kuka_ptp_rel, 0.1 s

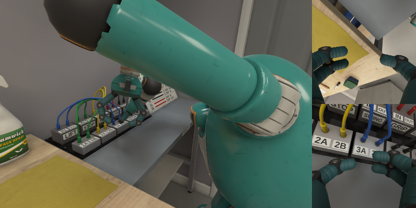R joints 130 36 -108 119 -113 85 22, 487 -68 947, 63 -29 -73, -8 -95 31, 24, tips 0 -21 130, 12 21 131, -12 20 131. L joints 128 64 -88 124 -75 95 -71, 390 166 1031, 11 28 -95, -89 -39 -22, 50, tips 0 34 131, 12 -33 132, -12 -33 132. Torso joints 442. Base. Camera 176 593 1262, 23 -92 -33, -97 -25 3

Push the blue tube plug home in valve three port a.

R: PTP_REL {A1 0.76, A2 2.92, A3 0.64, A4 1.96, A5 2.56, A6 -1.56, A7 -6.53}
R: GRIP(30.3)
L: PTP_REL {A1 -0.32, A2 -0.98, A3 -0.48, A4 0.70, A5 0.60, A6 0.67, A7 1.34}
L: GRIP(50.0)
